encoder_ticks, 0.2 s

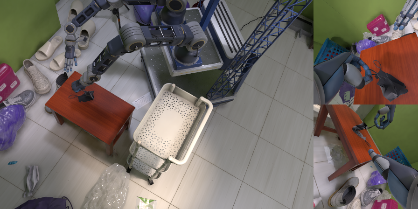R joints 29 103 62 47 -29 43 -83, 830 -99 373, 2 10 -99, 36 93 10, 27, tips 47 87 62, 22 122 80, 4 131 84, -14 119 85. L joints 7 67 5 85 -18 -4 7, 819 144 447, -8 1 -100, -99 9 8, 0, tips 15 -31 90, 16 -42 92, 5 -38 54, -8 -36 48. Torso joints 257. Camera 794 878 1842, -25 -35 -90, -95 28 16
2380,3216,2751,2586,1719,2540,1099,27,47,87,62,22,122,80,4,131,84,-14,119,85,2125,2805,2109,3017,1843,2005,2127,0,15,-31,90,16,-42,92,5,-38,54,-8,-36,48,257

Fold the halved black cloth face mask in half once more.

2380,3217,2751,2585,1719,2540,1099,26,47,87,62,22,122,80,4,130,85,-15,121,82,2126,2857,2122,2927,1839,2043,2123,0,16,-35,89,16,-38,89,5,-37,54,-8,-35,49,257
